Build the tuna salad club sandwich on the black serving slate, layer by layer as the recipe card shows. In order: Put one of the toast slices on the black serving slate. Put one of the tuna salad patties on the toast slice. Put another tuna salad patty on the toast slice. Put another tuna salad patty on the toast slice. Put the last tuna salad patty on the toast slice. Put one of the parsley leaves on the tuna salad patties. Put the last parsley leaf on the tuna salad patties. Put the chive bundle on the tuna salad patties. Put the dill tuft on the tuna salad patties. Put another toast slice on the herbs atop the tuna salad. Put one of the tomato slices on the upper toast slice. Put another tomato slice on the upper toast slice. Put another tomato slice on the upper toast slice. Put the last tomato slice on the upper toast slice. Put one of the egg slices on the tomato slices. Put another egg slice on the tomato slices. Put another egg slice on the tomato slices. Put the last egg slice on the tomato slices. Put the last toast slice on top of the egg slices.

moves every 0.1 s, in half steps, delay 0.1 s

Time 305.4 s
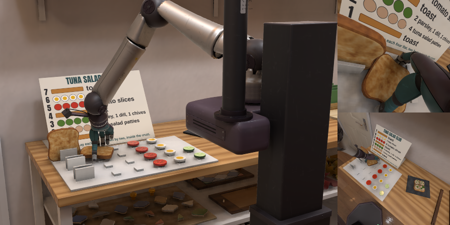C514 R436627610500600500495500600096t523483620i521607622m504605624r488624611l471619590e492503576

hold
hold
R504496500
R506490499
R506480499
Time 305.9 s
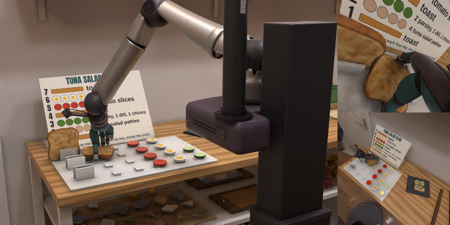C514 R436626610500600500495500600096t516484620i522607622m504607623r488624611l471619590e493503576

R509468499
R506462499
R504462500
R502472499
hold
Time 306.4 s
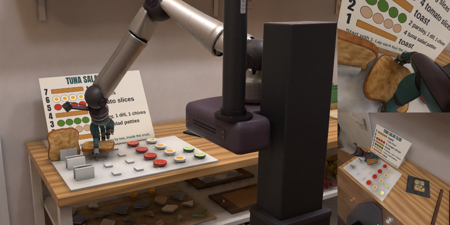C514 R437621610500600500495500600096t516484620i522607622m504607623r488624611l471619590e495499575

hold
hold
hold
R523490514500504500500
R546484530500508500500
R577480554500514500500
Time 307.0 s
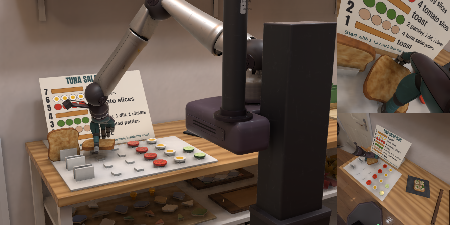C514 R440619611500600500497500600096t516484620i522607622m504607623r488624611l471619590e497497576

R596480570499518498500
R612480580499522498500
R618480583499522498500e551470530
R621480583501522497500
R623480582501522497500
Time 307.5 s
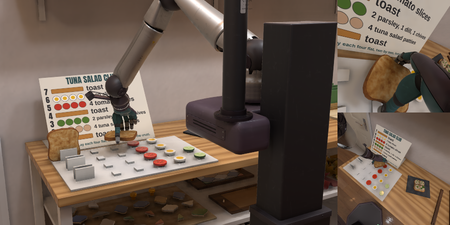C514 R458615625501600500510500600096t516484620i522607622m504607623r488624611l471619590e505491581

R625482583501524497500
R627482582499524498500
R626482580499522498500
R624482577500522500500
R623484575502522499500
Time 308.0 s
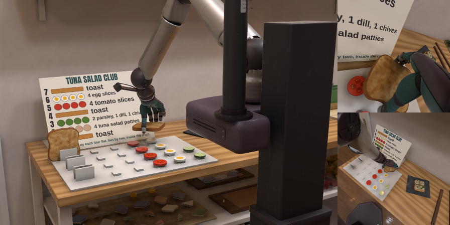C514 R484612642502600499526500597096t516484620i522607622m504607623r488624611l471619590e517486587

R622486578502524499500
R619488580500524500500
R616488584500522500500e554506528
R618488587500522500500e555508530
R621486588500522500500e558512530
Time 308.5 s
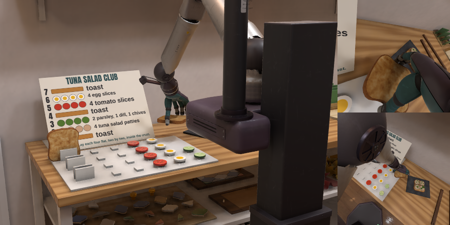C514 R510609661502600499542500591096t516484620i522607622m504607623r488624611l471619590e531485594

R623488587501522502500
R623492587503522501500
R619494584504522502500
R617498581503524501500
R615502578502522503500
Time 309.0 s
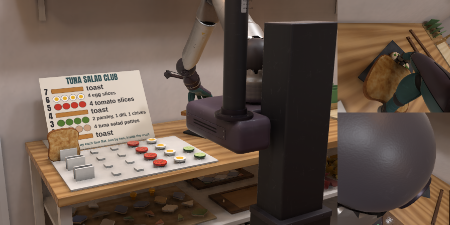C514 R532608677501600499555500584096t516484620i522607622m504607623r488624611l471619590e542488599

R612508572501522502500
R592516559501518502500
R565524542503512501500
R535520523503506501500
hold
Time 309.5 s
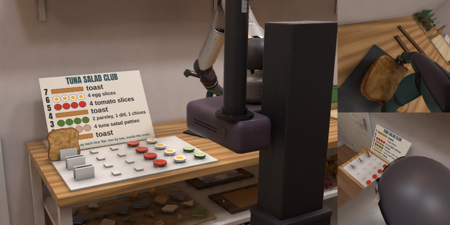C514 R551611690500600500565500576096t516484620i522607622m504607623r488624611l471619590e553497605

hold
R502498499
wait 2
R501510497
R499522498e490518506
R499532498e487526510
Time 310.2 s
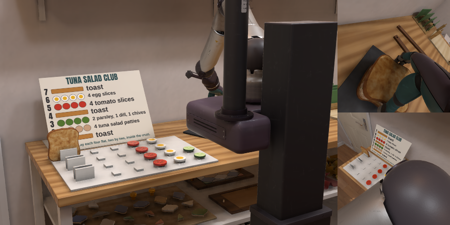C514 R553612691500600500566500575096t516484620i522607622m504607623r488624611l471619590e554499606

R497536499500498500500e487528510
R499530498
R501524497
R501514497500500500500
hold
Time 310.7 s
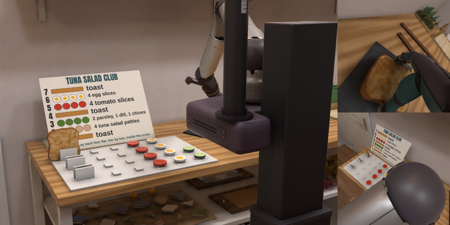C514 R552619691500600500565500576096t516484620i522607622m504607623r488624611l471619590e552503608

hold
hold
hold
hold
hold
R500500496
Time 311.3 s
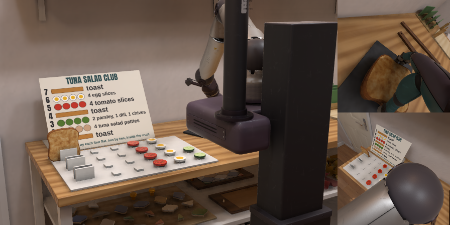C514 R552620691500600500565500576096t516484620i522607622m504607623r488624611l471619590e552504608

hold
hold
hold
hold
R501498497t500504502i500498501m500498501
R501496497t500499500i500499500m500499500
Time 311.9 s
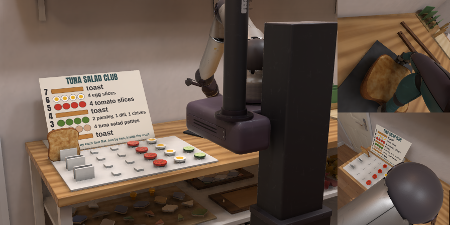C514 R552620691500600500565500576096t516484621i522608622m504607623r488624611l471619590e552504608

R501494497t500498499i500502499m500502499r500502498l499502498
R502488499t505496497i500504497m500504497r500505496l499504496
R503470501t502494496i500509495m500510494r500506495l499505495
R504452500t497493496i500508496m500510495r500501500l500501499
R504440500i499506497r500495504l501497503
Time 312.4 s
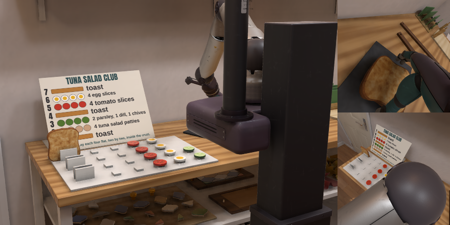C514 R552616691500600500565500576096t518476617i522616617m504617618r488629607l470623586e553501607

R503440498i499503498m500503499r500492506l502495506
R502456499
Rt500499499i500501499
Ri500501500m500501500l500499501
hold
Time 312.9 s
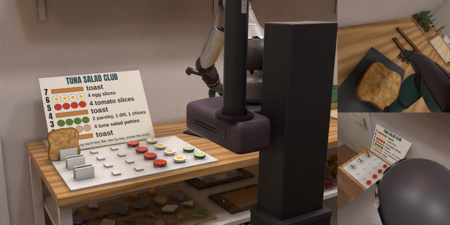C514 R553608691500600500565500576096t515474615i521620615m504620617r488621613l472617592e555496605

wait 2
R501498497m500499500
Rt500503503i498496503m500483503r500491503l500498501
Rt502507505i496491506m500446493r500457504l501481511
Rt501511507i495488507m502433472r501427479l505442509
Rt501511506i496490505m503449458r502436454l507428481
Rm503478467r502469457l505450458
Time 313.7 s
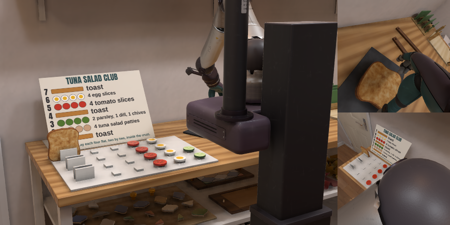C514 R553608691500600500565500576094t516480620i517612621m504565608r488572613l473590605e555496605

Rt499504501r501493479l502482462
Rm500499495r501499495l501498485
Rr500500495l501500494
R500484496t499517502i500488502
R496460493t500518502
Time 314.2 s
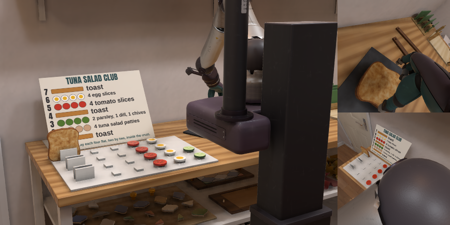C514 R553608691500600500565500576072t515488623i515606624m506544575r490540569l479539562e555496605

R485446472500498500500t500515501i500485501
R467448438500494500500t500499500i500496500r500500499e481434460
R449470405500490500500t500512500i500487501m500500498r500500498l500500499
R438492386500490500500t500504500i500497500m500500499r500500499l500499500
R432510377500490500500t500502499i500498499m500500501l500500501
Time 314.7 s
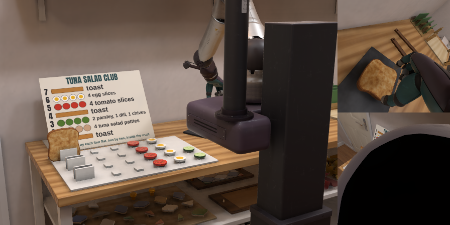C514 R548600684500600500563500578045t515506625i515588626m506544574r490540566l479539559e553487599

R430518374498490501500t500503499i500498499m500500501l500500501
R431520371498488501500t501519498i502482499m500500498r500500498l500501498
R430518369498488501500t500498500i500501500m500499500r500500501l501500500
R432516368500488500500m500500501r500500501
R429516368500488500500l500500501
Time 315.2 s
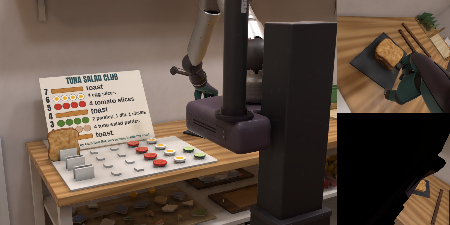C514 R534603658500600500557500582025t516519624i516575625m506543573r490540565l479539559e541477590

R431516367499488498500
R432514368499488498500t500499500
R433512370498490501500
R431512371498490501500
R431514371498488501500
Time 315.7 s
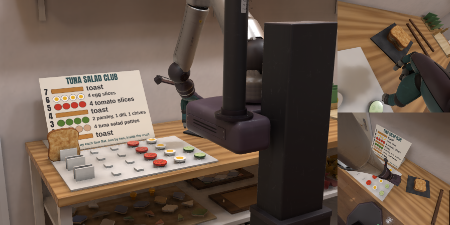C514 R519607631500600500550500587041t515508624i515585625m506544575r490540566l478539560e530473582

R433518370500488500500
R434518372500488500500
R434520372500488500500
R433520374500488500500
R431524375500490500500
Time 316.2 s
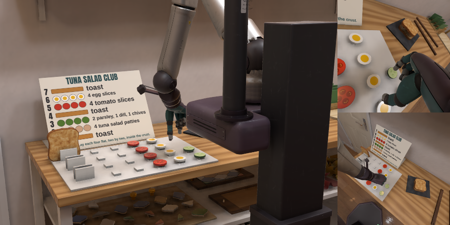C514 R504610605500600500542500591041t515508624i515585625m506544575r490540566l478539560e519474575

R441530391498490501500e429532468
R455536415
R474532446
R490520471500498500500
hold
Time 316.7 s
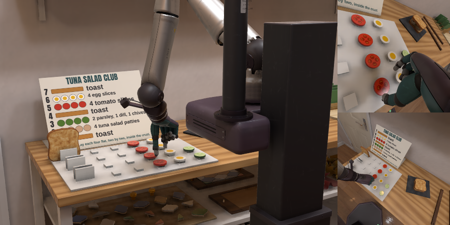C514 R493616584500600500537500593041t515508624i515585625m506544575r490540566l478539560e505480570

hold
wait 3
R503498501
R504498502
hold
hold
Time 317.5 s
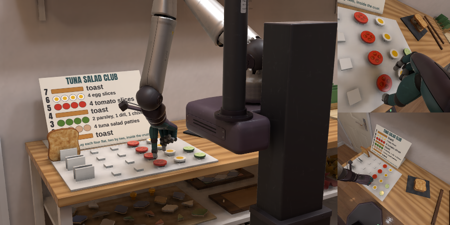C514 R492617583500600500536500593041t515508624i515585625m506544575r490540566l478539560e504481569

hold
R503518501
R504536502
R504548502
R503546501
R502530499
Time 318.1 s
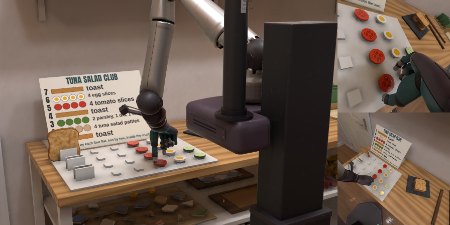C514 R492622584500600500536500593041t515508624i515585625m506544575r490540566l478539560e501485571

R502514499500500500500
hold
hold
hold
R502500499t500512500i500488500
R501502497
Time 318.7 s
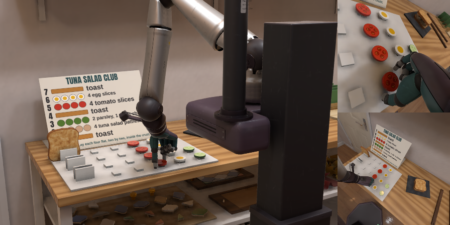C514 R492626584500600500536500593041t515508624i515585625m506544575r490540566l478539560e499489572

Rt500511500i500489500
Rt500497500i500498500
Rt500500499i500496499m500500499
Rt500506499i501491499m500500497r500500497l501500498
Rt501512498i501490498
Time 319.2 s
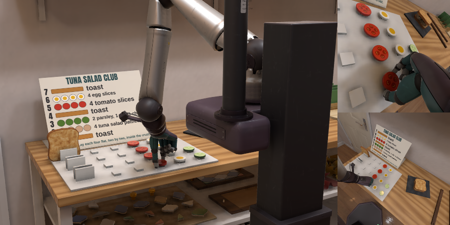C514 R492626584500600500536500593028t515516624i515574625m506544574r490540566l478539560e499489572

Rt501511499m500500497r500500497l501500497
R504486502t501513498i501489498m500500497r500500497
R506464510m500500497r500500497l501500497
R516444530m500500497r500500497
R535438561m500500497r500500497l500500498
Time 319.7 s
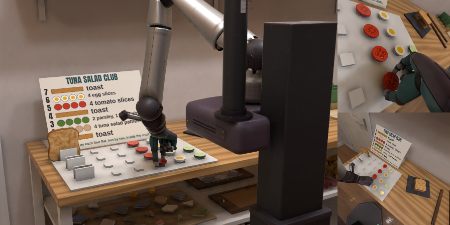C514 R492623585500600500536500593026t515518624i515574625m506544569r490540561l479539555e502485572

R551446591500502500500m500500497r500501497l500500498
R559460612
R560472622m500500497r500501498l500501498
R560482625500502500500
R562484626
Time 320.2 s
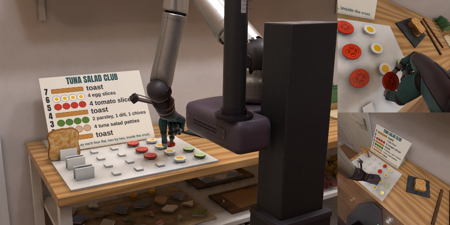C514 R501615602500600500537500593026t515518624i515574625m506544565r490541557l479540552e514477575

R561484624m500501499r499501499l500501499
R564482625501502502500
R566482628
R569484629r500502499l500501500
R569486625502502499500
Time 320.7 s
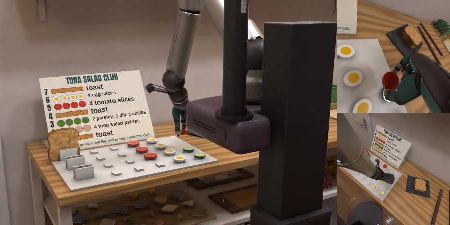C514 R513612628500600499538501592026t515518624i515574625m506545563r490542556l478541551e525476582

R568488623502504499500
R566488621
R565486622
R566484621501502502500
R568486623
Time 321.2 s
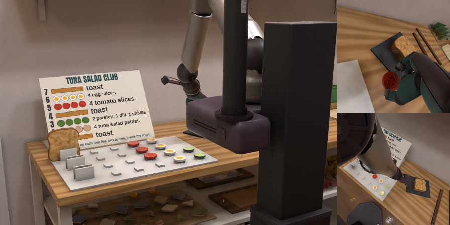C514 R527609654500600500540500592026t515518624i515574625m506545563r490543555l478542551e534479589

R566484624
R561486624500502500500
R559486624
R559490621
R561494620502502499500
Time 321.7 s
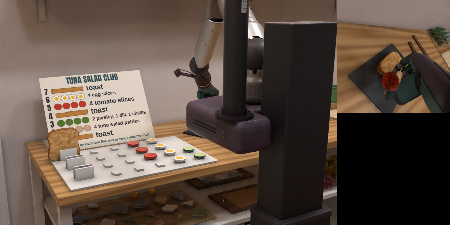C514 R539607679500600499541501591026t515518624i515574625m506545563r490543555l478542551e548487599

R557502606
R545512582503502501500
R530516550
R515512524
hold
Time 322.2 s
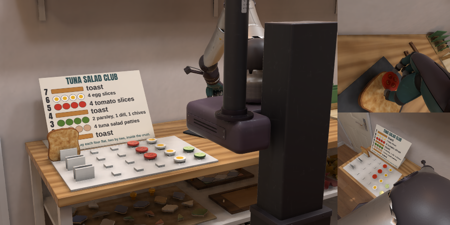C514 R550608700500600499542501591026t515518624i515574625m506545563r490543555l478542551e560501607

hold
hold
hold
Rt500511499i502488498
R500498496
R498498497
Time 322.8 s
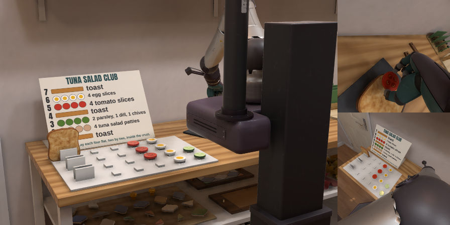C514 R550609701500600500542500591026t515518624i515574625m506545563r490543555l478542551e560501608

hold
hold
hold
R501510495
R503524493
R503532493
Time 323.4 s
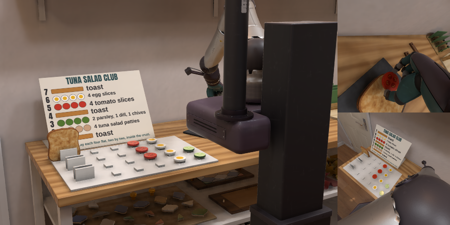C514 R550609701500600500542500591027t515517624i516573625m506545563r490543555l478542551e560501608

R502532496
R501520497
R501508497500500500500
hold
hold
